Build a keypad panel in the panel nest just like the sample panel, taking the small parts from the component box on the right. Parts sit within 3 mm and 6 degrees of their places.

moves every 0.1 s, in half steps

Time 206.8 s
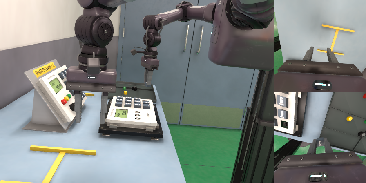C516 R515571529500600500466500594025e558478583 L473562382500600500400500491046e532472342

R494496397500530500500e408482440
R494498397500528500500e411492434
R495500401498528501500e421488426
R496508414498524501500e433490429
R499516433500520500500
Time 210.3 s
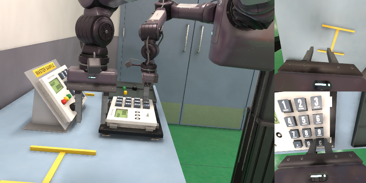C516 R512581494500600500499500600025e529481559 L474561382500600500400500491046e532472342

R501500502
hold
hold
hold
hold
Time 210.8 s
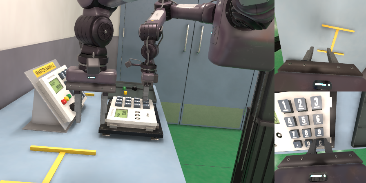C516 R512581494500600500499500600025e529481559 L473562382500600500400500491046e532472342

hold
R504500503500500500510
R504500503500500500505
hold
hold
hold
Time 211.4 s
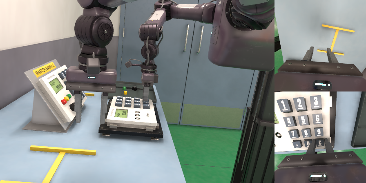C516 R512581494500600500499500600030e529481559 L473562382500600500400500491046e532472342

R503498501
hold
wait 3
R503492501
R503482501
R500468504
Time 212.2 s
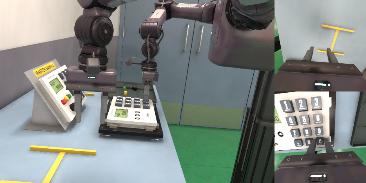C516 R512579494500600500499500600030e530480559 L473562382500600500400500491046e532472342

R497456508
R489454522
R477462539
R462480561
R451496578500498500500
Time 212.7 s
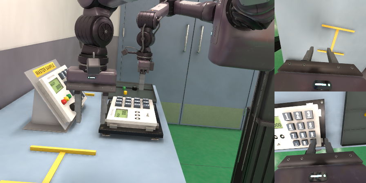C516 R505570505500600500499500600030e535474565 L473562382500600500400500491046e532472342

R444504588500496500500
R441508590e524496524
R440510592500498500500e518496518
R440508592500498500500e514498513
R440508592500498500500
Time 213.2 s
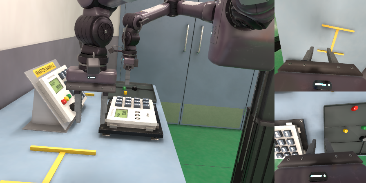C516 R489572530500600500496500600030e542474572 L473562382500600500400500491046e532472342

R440510592501496502500
R442510591
R442510591500498500500
R443510589500498500500
R444514583
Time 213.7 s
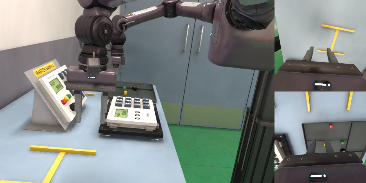C516 R472576555501600499494501600030e540476570 L473561382500600500400500491046e532472342

R455522569501498502500
R468530551
R482536530
R494536514
R500526504
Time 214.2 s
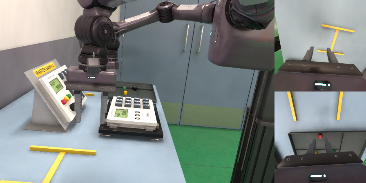C516 R465585565501600500493500600030e534482564 L473562382500600500400500491046e532472342

R503516501
hold
R503502501
hold
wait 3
R504498498
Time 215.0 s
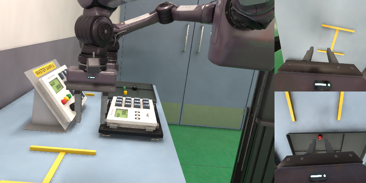C516 R465586565500600500493500600030e533483564 L473562382500600500400500491046e532472342

R505498497
hold
hold
hold
R501512502500502500500
R499526503500506500500
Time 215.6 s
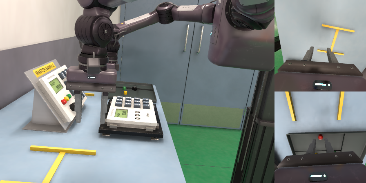C516 R465587565500600500494500600030e533484564 L473561382500600500400500491046e532472342

R501530502
R502524499
R502514499
R504504500
hold
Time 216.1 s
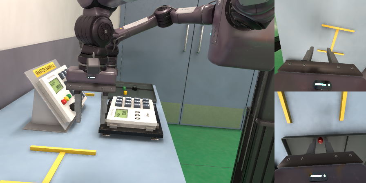C516 R465593565500600500495500600030e532488562 L473562382500600500400500491046e532472342

R503498501500500500470
R503498501
hold
hold
hold
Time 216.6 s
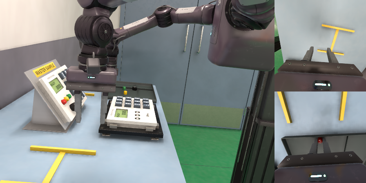C516 R465593565500600500495500600016e532488562 L473562382500600500400500491046e532472342

hold
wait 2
R504490500
R504478500
R503458501
R504442498
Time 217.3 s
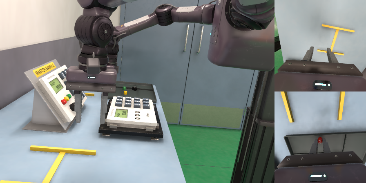C516 R465588565500600500496500600016e533485563 L473562382500600500400500491046e532472342

R507432487
R512430476e507460505
R519444454e507462505
R526462437500502500500
R530480419
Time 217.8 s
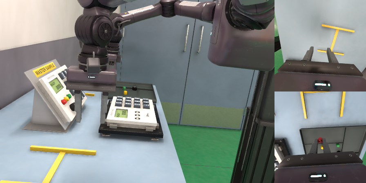C516 R468572555500600500496500600016e537474567 L473561382500600500400500491046e532472342

R535494407
R536498400
R537498399
R537498399
R537498399500502500500
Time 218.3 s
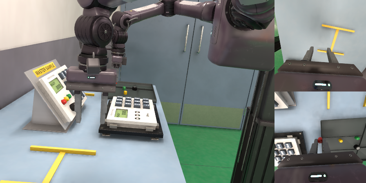C516 R477571528500600500496500600016e535474566 L473562382500600500400500491046e532472342

R537498399
R537498399e470498459
R537498399
R536498400e467498450
R536498400497502499500e467490441
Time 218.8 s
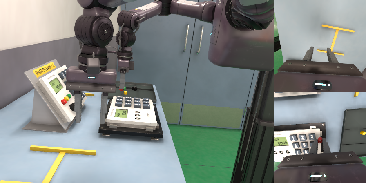C516 R486571500500600501497499600016e527474555 L473561382500600500400500491046e532472342

R537498402e467494434
R538498401e470504434
R537498399e472504429
R536498400e475490418
R537498402500502500500e479494412
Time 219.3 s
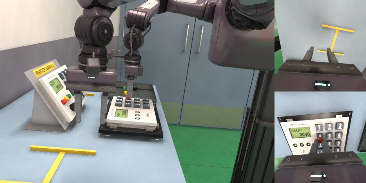C516 R496571472500600500498500600016e519473536 L473562382500600500400500491046e532472342

R537498402e483506412
R536500404e488514413
R532508418e494512424
R526514434e498518436
R519520454
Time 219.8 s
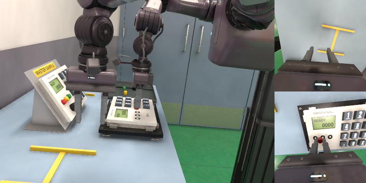C516 R504573447500600500499500600016e516475514 L473562382500600500400500491046e532472342

R511522474
R506518490
R504512498
hold
hold
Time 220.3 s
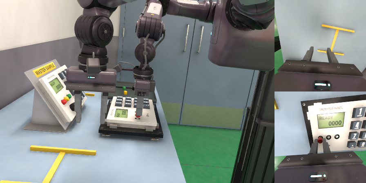C516 R505577443500600500499500600016e516479510 L473562382500600500400500491046e532472343

hold
R502500504
hold
R502500504
R502500504
R502500504
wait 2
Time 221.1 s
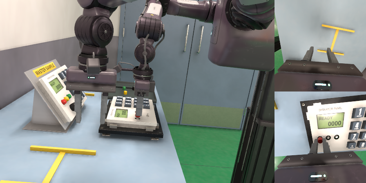C516 R505578444500600500499500600016e516479511 L473562382500600500400500491046e532472342

R503500501501502502500
R501502502
R502504504
R504508503
R503510501
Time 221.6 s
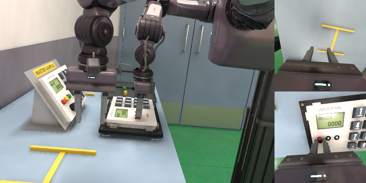C516 R505579444500600501500499600016e516479510 L473562382500600500400500491046e532472342

R503510501
R503510501
R503510501
R501508502
R502512504
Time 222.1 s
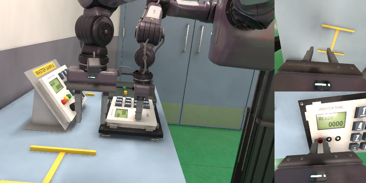C516 R505581444499600500500500600016e516481510 L473561382500600500400500491046e532472342

R502518504
R504522503
R502522504
R501500502
hold
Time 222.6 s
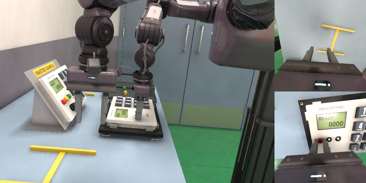C516 R504582444500600500500500600016e516481509 L473562382500600500400500491046e532472343

hold
hold
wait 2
R504500503500500500510
R504500503500500500506
hold
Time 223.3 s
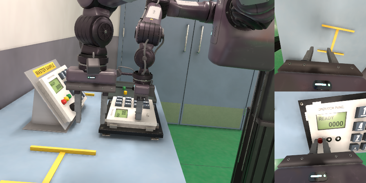C516 R505581444499600500500500600016e516481510 L473562382500600500400500491046e532472342

hold
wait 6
R503498501
hold
R503496501
hold
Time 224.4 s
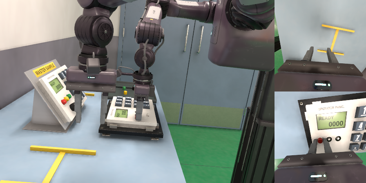C516 R505581444500600500500500600022e516481510 L473562382500600500400500491046e532472342

hold
R501492502
R501484502
R502470504
R502460508
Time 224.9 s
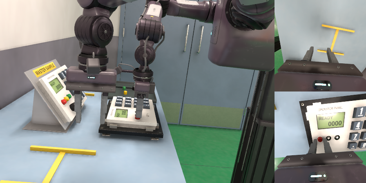C516 R505578444500600500500500600022e516479510 L473562382500600500400500491046e532472342

R499456523
R497460542500500500508e502464538
R494474566e504466554
R490488584
R488498597
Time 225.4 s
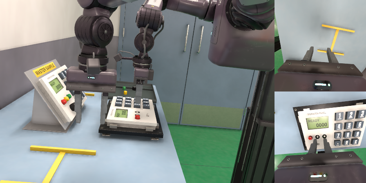C516 R503570457499600500500500600022e517471524 L473562382500600500400500491046e532472342

R486504607
R485506609
R487506609
R487506609e533490580
R485506609e536490574
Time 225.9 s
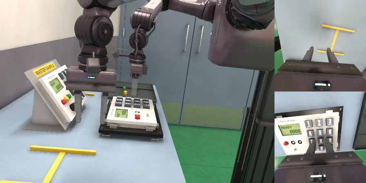C516 R499571487500600500500500600030e525469548 L473561382500600500400500491046e532472342

R484506608e540496572
R485508609e542496564
R485508609500500500500
R486504607
R487504608
